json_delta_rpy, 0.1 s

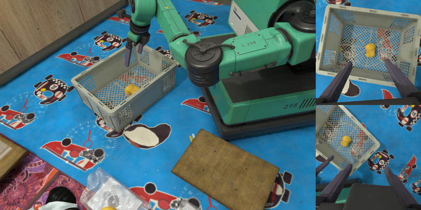R 444 -321 377, 0 0 -100, -26 -97 -1, 80. L 490 -124 246, 25 -20 -95, -64 -77 0, 80. Camera 483 614 797, -6 -65 -76, -98 16 -6

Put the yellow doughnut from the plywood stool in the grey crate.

{"done": true}
